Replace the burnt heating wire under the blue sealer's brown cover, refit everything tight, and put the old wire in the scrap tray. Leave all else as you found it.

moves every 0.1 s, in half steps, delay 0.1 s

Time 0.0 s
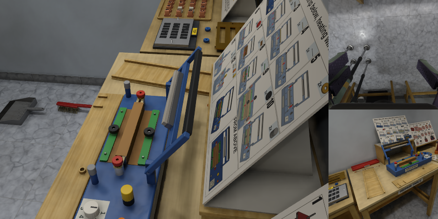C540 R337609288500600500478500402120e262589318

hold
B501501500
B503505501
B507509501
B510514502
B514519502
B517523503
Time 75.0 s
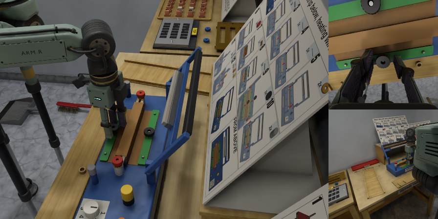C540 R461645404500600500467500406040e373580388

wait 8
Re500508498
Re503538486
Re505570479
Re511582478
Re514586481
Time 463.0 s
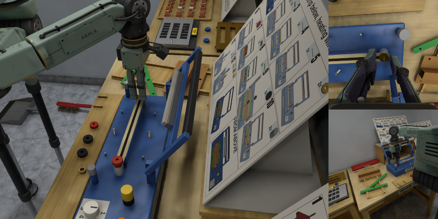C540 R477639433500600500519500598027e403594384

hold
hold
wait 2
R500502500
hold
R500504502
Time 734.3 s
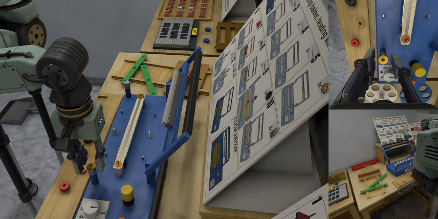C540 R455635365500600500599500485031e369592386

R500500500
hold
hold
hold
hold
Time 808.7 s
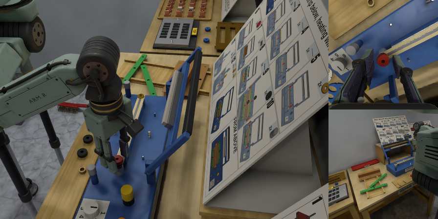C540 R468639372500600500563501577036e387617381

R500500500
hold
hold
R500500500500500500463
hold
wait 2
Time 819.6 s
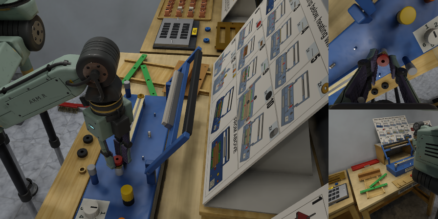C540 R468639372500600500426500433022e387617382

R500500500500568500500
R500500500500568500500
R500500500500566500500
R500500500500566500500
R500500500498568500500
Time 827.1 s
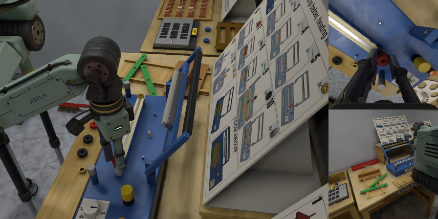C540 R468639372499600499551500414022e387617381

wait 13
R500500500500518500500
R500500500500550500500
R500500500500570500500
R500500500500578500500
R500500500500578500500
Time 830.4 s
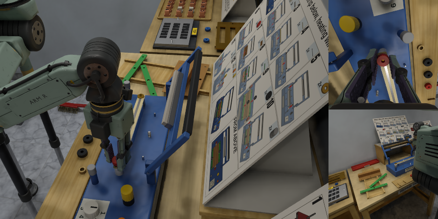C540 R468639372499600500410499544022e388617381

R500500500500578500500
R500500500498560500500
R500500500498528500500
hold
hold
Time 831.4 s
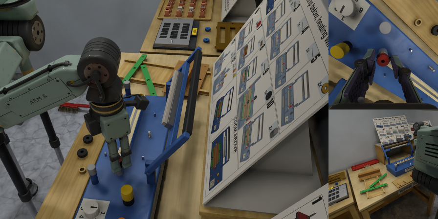C540 R468639372499600500449499586035e388617382

hold
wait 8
R500500500500486500500
R500500500500462500500
R500500500500446500500
R500500500500440500500
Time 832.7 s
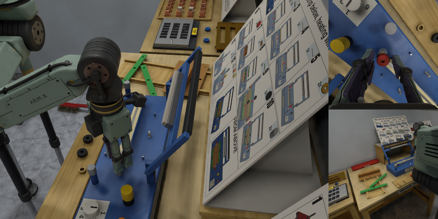C540 R468639372499600500434499575036e388617381

R500500500500438500500
R500500500500438500500
R500500500500440500500
R500500500500440500500
R500500498500440500500
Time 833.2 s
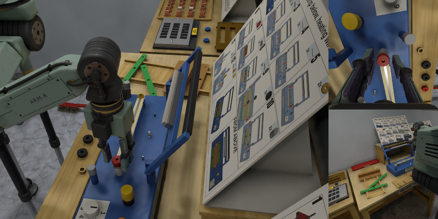C540 R468639372499600500403499526036e388617381

R500500498500438500500
R500500500500440502500
R500500502500440502500
R500500502502440500500
R500500500502438500500
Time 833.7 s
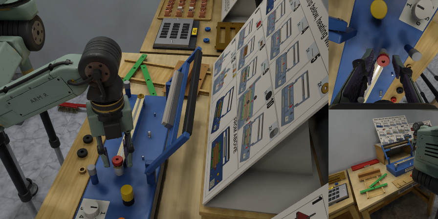C540 R468639372499600499405499469036e388616381

R498500498500440500500
R500500500500438500500
R500500500500438500500
R500500500500440500500
R500500500500442500500
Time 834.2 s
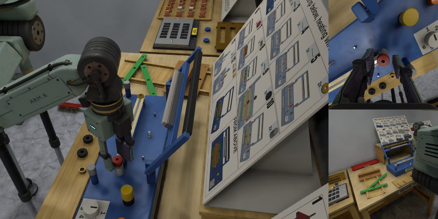C540 R468639372499600499438499422036e387617381

R502500500500438500500
R502500500500438500500
R500500500500440500500
R500500500500440500500
R500500500500440500500
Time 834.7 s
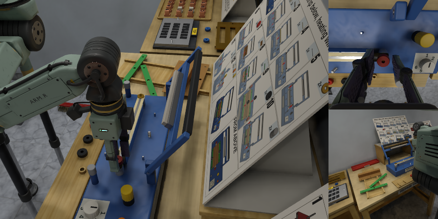C540 R468639372500600499491499400036e388617382

R500500500500438500500
R498500500500438500500
R498500500500440500500
R500500500500452500500
hold
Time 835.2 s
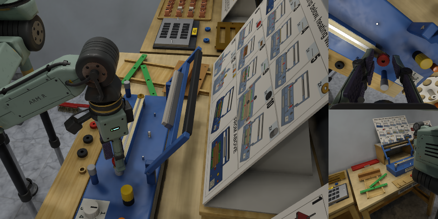C540 R468639372500600499546499411036e387618382

hold
R500500500500500500500
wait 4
R500500500500500500464
hold
hold
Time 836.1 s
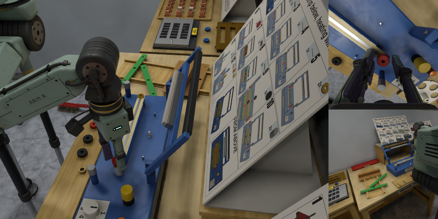C540 R468639372500600499551499414032e387618382

hold
hold
hold
hold
hold
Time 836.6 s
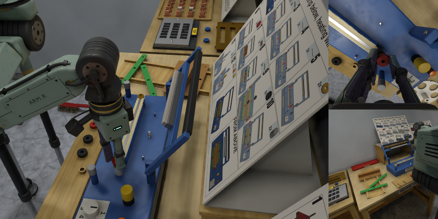C540 R468639372500600499551499414023e387618382

hold
hold
hold
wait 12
R500500500500518502500
R500500500500550500500
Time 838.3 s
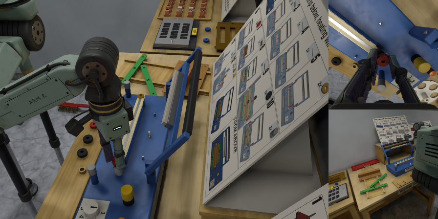C540 R468639372501600499551499414022e387618382

R500500500500570500500
R500500500500578500500
R500500500500578500500
R500500500500578500500
R500500500500578500500
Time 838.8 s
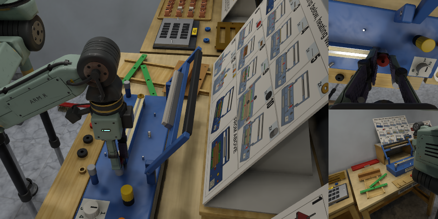C540 R468639372500600499491499400022e387617382

R500500500500580500500
R500500500500578500500
R500500500500578500500
R500500500500576500500
R500500500500578500500
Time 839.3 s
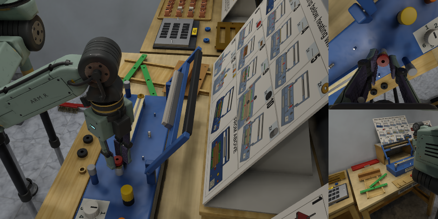C540 R468639372499600499426498433022e388616381

R500500500500578500500
R500500500498578500500
R500500500498578500500
R500500500500578500500
R500500500500578500500
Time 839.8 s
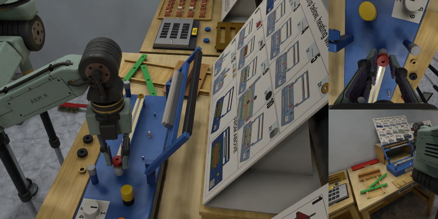C540 R468639372498600500400498501022e388616381

R500500500500580500500
R500500500498580500500
R500500500498578500500
R500500500498576500500
R500500500500562498500
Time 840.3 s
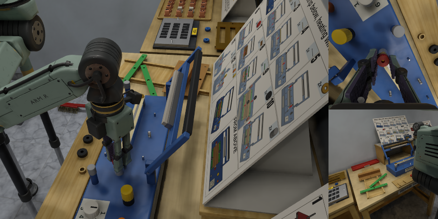C540 R468639372498600500427499568022e388616381

R500500500500530498500
hold
hold
R500500500500500500515
R500500500500500500513
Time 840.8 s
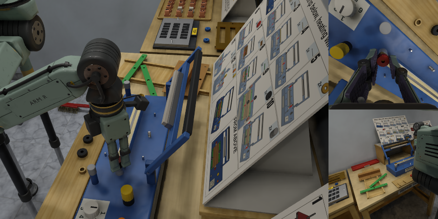C540 R468639372499600501449499586022e388617381

hold
hold
hold
hold
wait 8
R500500500500486500500
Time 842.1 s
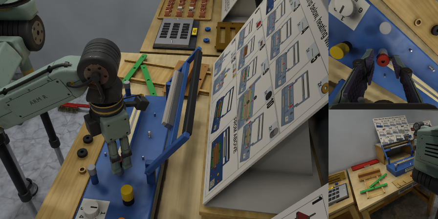C540 R468639372499600501449499586036e388617382

R500500500500462500500
R500500500500444500500
R500500500500438500500
R500500500500438500500
R500500500500440500500
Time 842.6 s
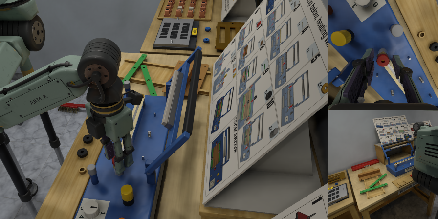C540 R468639372499600501422499562035e388616381

R500500500500440500500
R500500500500440500500
R500500500500438500500
R500500500500440502500
R500500500500440502500
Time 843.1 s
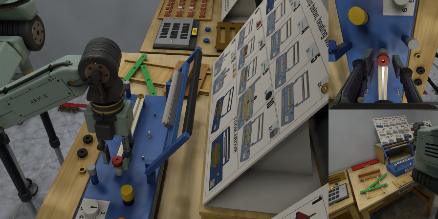C540 R468639372499600500400499509035e388616381

R500500500502440500500
R500500500502438500500
R500500498500438500500
R500500498500440500500
R500500500500440500500
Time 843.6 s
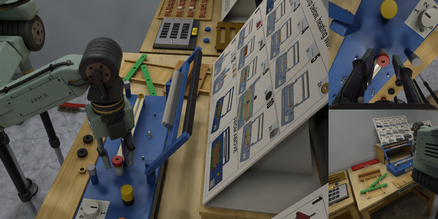C540 R468639372498600499412498452035e388616381

R500500502500440500500
R500500502500438500500
R500500500500440500500
R500500500500440500500
R500500500500440500500
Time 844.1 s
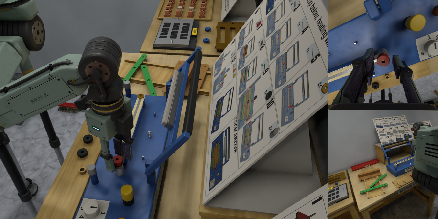C540 R468639372499600498453498412035e388616381

R500500500500438500500
R500500500500438500500
R500500500500440500500
R500500498500440500500
R500500498500440500500
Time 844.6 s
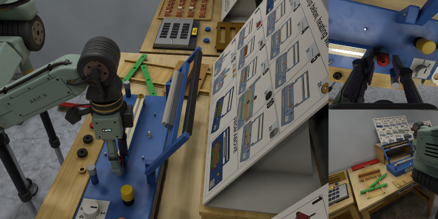C540 R468639372500600498509498400035e387617382

R500500500500440500500
R500500500500454500500
R500500500500478502500
hold
R500500500500500500500
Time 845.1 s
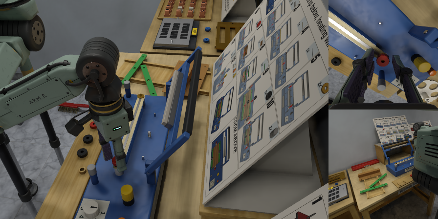C540 R468639372500600498551498414036e387617382

hold
hold
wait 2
R500500500500500500464
hold
hold
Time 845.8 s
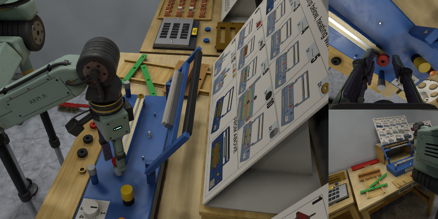C540 R468639372500600498551498414034e387617382

hold
hold
hold
hold
hold
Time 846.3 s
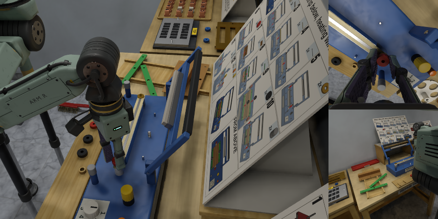C540 R468639372500600498551499414023e387617382

hold
hold
hold
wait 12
R500500500500518500500
R500500500500550500500
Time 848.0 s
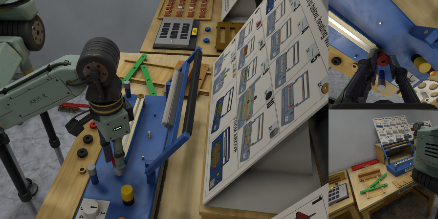C540 R468639372500600498551499414022e387617382

R500500500500572500500
R500500500500578500500
R500500500500578500500
R500500500498578500500
R500500500498578500500
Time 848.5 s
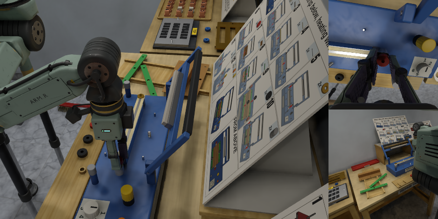C540 R468639372499600499491499400022e387617382

R500500500500578500500
R500500500500578500500
R500500500498580500500
R500500500498578500500
R500500500500578500500
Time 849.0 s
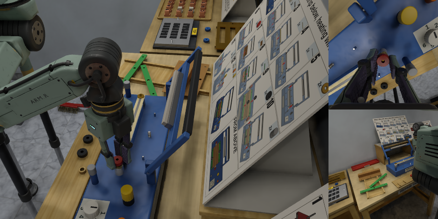C540 R468639372498600499426498433022e388616381

R500500500500578500500
R500500500500580500500
R500500500498578500500
R500500500498578500500
R500500500500580500500
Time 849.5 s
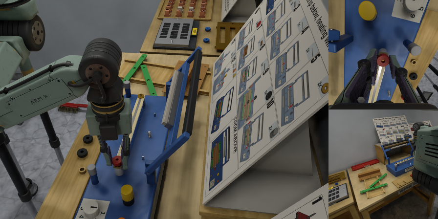C540 R468639372498600500400498501022e388616381

R500500500500578500500
R500500500500576500500
R500500500500578500500
R500500500498580500500
R500500500498562500500
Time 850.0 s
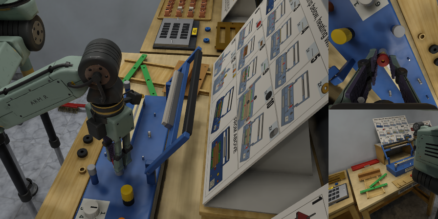C540 R468640372499600501427498568022e388616381

R502500500500530500500
hold
hold
R500500500500500500514
R500500500500500500513
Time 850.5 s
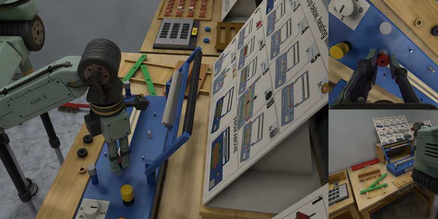C540 R468640372499600501449499586022e388617381

hold
hold
hold
hold
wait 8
R500500500500486500500
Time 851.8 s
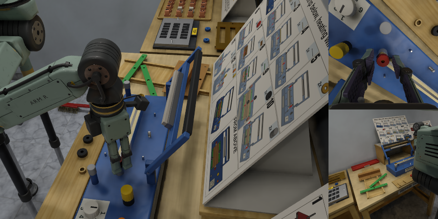C540 R468640372499600501449499586035e388617381

R500500500500462500500
R500500500500444500500
R500500500500440500500
R500500500500438500500
R500500500500438500500
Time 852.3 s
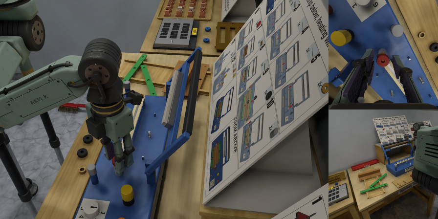C540 R468640372499600500421499562035e388616381

R500500500500440500500
R500500498500440500500
R500500498500440500500
R500500500500438500500
R500500502500438502500
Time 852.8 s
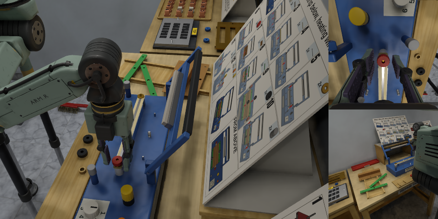C540 R468639372499600500400499508035e388617381

R500500500500438502500
R500500500502440500500
R500500500502440500500
R500500500500440500500
R500500500500440500500
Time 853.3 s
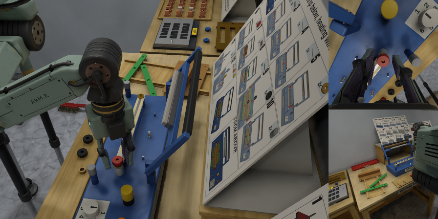C540 R468639372498600499412498452035e388616381

R500500500500440500500
R500500500500440500500
R500500500500440500500
R498500500500438500500
R498500500500438500500
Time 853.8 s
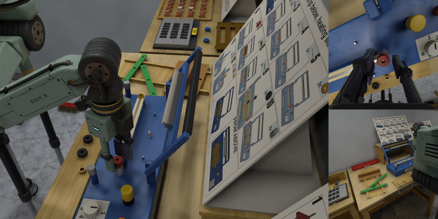C540 R468640372499600498453498412035e388617382

R500500500500440500500
R502500500500440500500
R502500500500440500500
R500500500500438500500
R500500500500440500500
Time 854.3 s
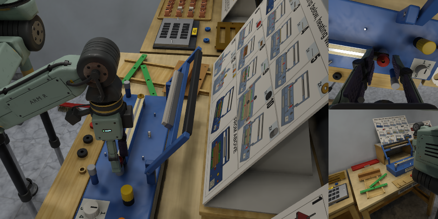C540 R468640372500600498509498400035e387618382

R500500500500440500500
R500500500500452500500
R500500500500478500500
hold
hold
